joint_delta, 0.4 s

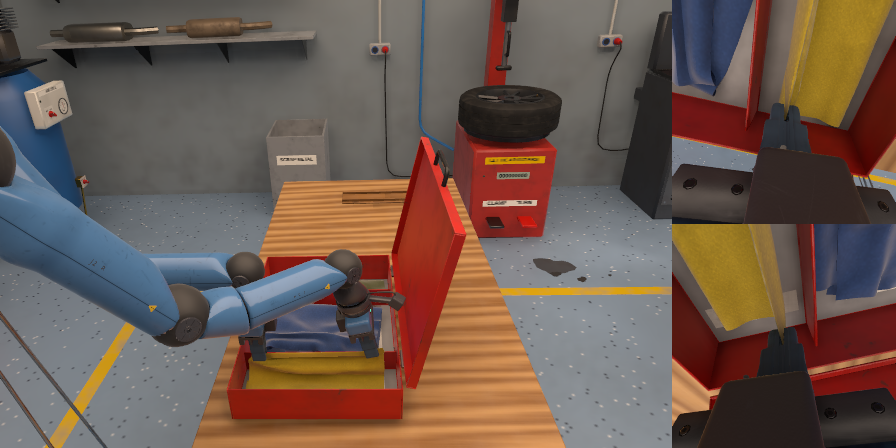R joints 2 27 62 -4 -76 -142, 648 -251 94, 24 -8 -97, 62 78 9, 3. L joints -42 23 69 -5 -92 3, 460 -101 88, 6 7 -100, -62 -78 -9, 3. Torso joints 842. Base. Camera 99 -907 834, 52 72 -45, 80 -60 -4

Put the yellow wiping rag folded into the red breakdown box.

R496504467436482503501 L509503475579524495499 B500500500
